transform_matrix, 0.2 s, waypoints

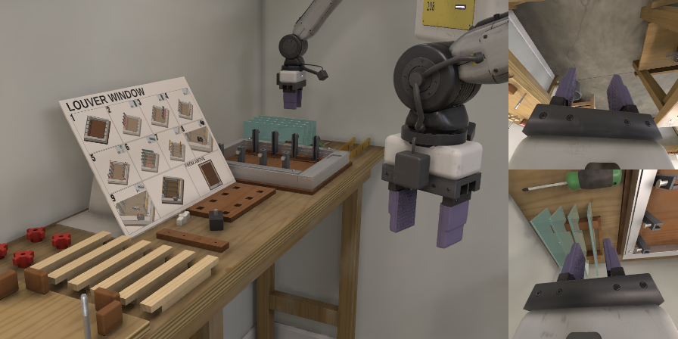R 232 -727 147, 0 0 -100, 49 87 0, 33. L 266 400 200, 0 1 -100, -57 82 1, 52. Base. Camera 527 1003 453, -10 -95 -28, -99 10 0
right matrix: -0.869 0.494 0.000 0.232 0.494 0.869 0.003 -0.727 0.001 0.002 -1.000 0.147; gripper: 0.033
left matrix: -0.818 -0.575 0.002 0.266 -0.575 0.818 0.009 0.400 -0.007 0.006 -1.000 0.200; gripper: 0.052
base: 0.000 0.000 0.000

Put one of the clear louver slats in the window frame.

right matrix: -0.842 0.539 0.000 0.234 0.539 0.842 0.003 -0.730 0.001 0.002 -1.000 0.148; gripper: 0.032
